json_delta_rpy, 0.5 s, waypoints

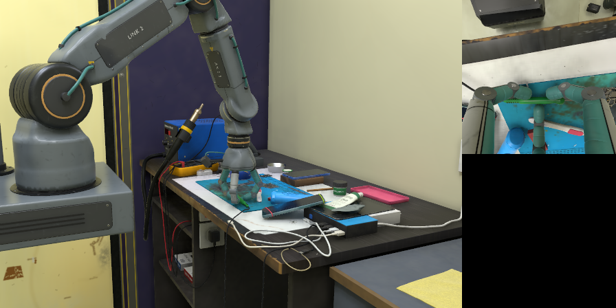R 522 151 8, 0 0 -100, 62 79 0, 26, tips 0 -21 132, 18 10 132, -18 11 133. Camera 5 -913 360, 41 89 -19, 91 -42 0

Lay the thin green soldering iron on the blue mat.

{"arm": {"position": {"x": -6.8, "y": -17.5, "z": 40.4}, "rotation": {"roll": 11.0, "pitch": -3.5, "yaw": -0.3}, "grip": 0.45, "thumb": {"thumb_x": 0.0, "thumb_y": -19.2, "thumb_z": 12.0}, "index": {"index_x": 16.8, "index_y": 10.1, "index_z": 12.0}, "middle": {"middle_x": -17.7, "middle_y": 10.1, "middle_z": 12.0}}}
